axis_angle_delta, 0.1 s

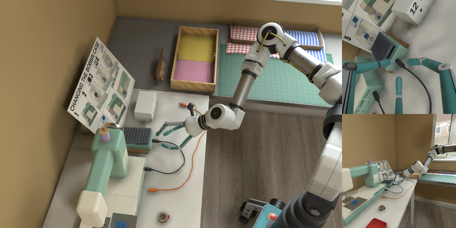R 641 84 815, 69 34 -65, -58 -29 -76, 45, tips 0 -28 200, 25 14 200, -25 15 199. Base. Camera 198 714 1982, 33 -51 -79, -84 -55 1

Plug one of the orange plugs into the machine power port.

position: -0.2 0.4 0.4; thumb: 0.0 0.0 0.0; index: 0.0 0.0 0.0; middle: 0.0 0.0 0.1
base: 0.0 0.0 0.0
